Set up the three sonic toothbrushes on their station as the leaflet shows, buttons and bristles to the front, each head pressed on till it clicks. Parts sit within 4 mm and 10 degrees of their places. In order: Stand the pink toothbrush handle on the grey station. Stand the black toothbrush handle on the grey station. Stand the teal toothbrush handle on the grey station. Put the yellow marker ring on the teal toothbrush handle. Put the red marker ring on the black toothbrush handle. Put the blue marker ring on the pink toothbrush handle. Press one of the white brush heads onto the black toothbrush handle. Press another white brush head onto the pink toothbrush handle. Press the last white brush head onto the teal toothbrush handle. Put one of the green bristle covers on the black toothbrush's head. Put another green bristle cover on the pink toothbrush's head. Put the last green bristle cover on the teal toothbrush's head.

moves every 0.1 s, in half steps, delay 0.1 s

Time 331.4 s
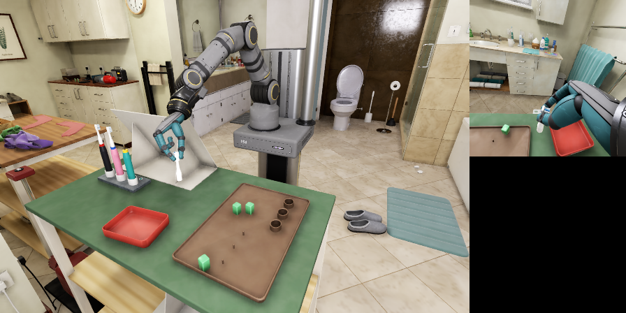C525 R459561386529583453416499446001t512528604i513547605m506538553e507496486

R411440602500552500500
R411448602503552499500
R410456604503552499500
R408464603502552501500
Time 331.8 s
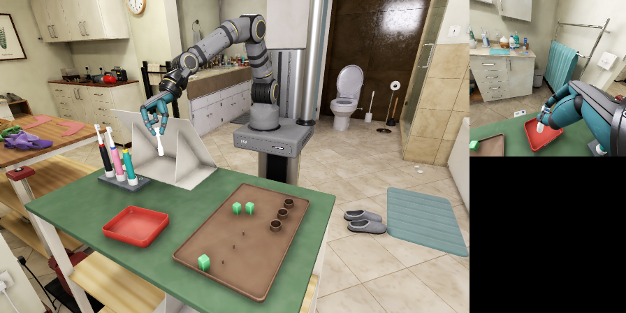C525 R444551403515583446404500473001t512528604i513547605m506538553e514491492

R407474605500552500500t504518493
R407482605500552500500
R407492602500552500500
R407500602502552501500
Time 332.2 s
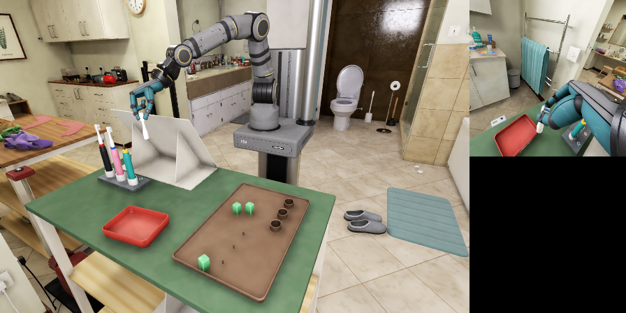C525 R429546420499583444400500502001t513528604i513547605m506538553e516490494

R405512601501552503500
R406524599499550502500
R405542596499544502500
R408556591500536500500
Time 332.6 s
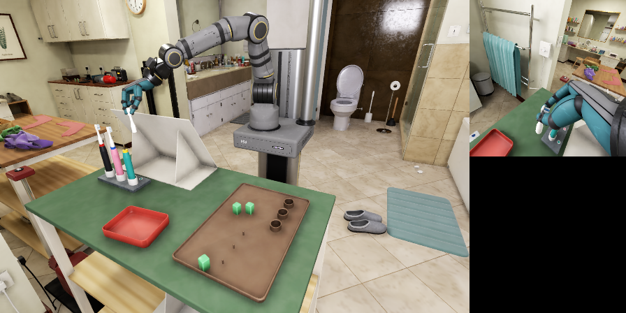C525 R414547436483583447405500530001t514528604i513547605m506538553e515491490

R418566576502526501500
R434566560502518501500
R453558541
R471544525
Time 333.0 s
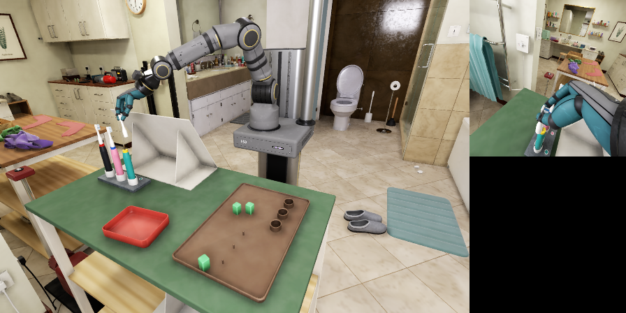C525 R399557450474583450411500546001t514528604i513547605m506538553e507496485

R485530515500502500500
R492516507
hold
hold
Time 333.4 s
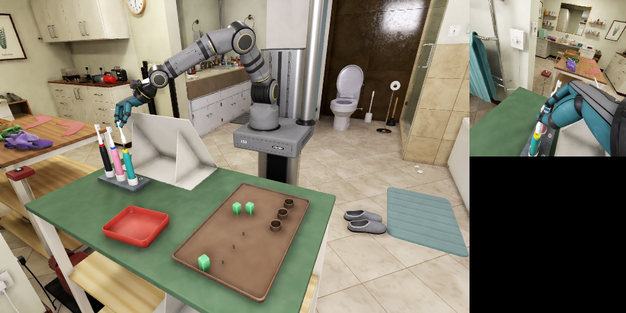C525 R396563453473583451412500548001t514528604i513547605m506538553e504498485

hold
R500502500499502502500
R498504499500504504500
R497506501501506507500
R496504500501506507500
